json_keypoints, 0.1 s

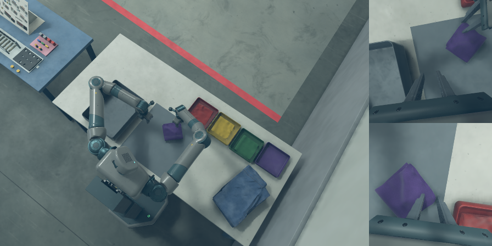R 630 3 814, -5 0 -100, 100 -2 -5, 39. L 462 200 947, 0 0 -100, -3 -100 0, 40. Base. Camera -34 -400 2976, 30 16 -94, 58 -81 5
{"right": {"points": [635.5, 3.0, 933.4, 599.9, 3.4, 815.1, 659.1, 2.4, 812.1]}, "left": {"points": [462.5, 199.8, 1066.8, 461.6, 169.5, 946.8, 463.3, 229.5, 946.7]}, "base": [0.0, 0.0, 0.000]}

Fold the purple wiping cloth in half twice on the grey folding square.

{"right": {"points": [632.1, 2.0, 929.4, 597.9, 2.1, 811.0, 654.1, 1.2, 808.1]}, "left": {"points": [462.7, 199.7, 1067.0, 461.9, 169.5, 947.1, 463.5, 229.5, 946.9]}, "base": [-0.1, -0.1, 0.000]}
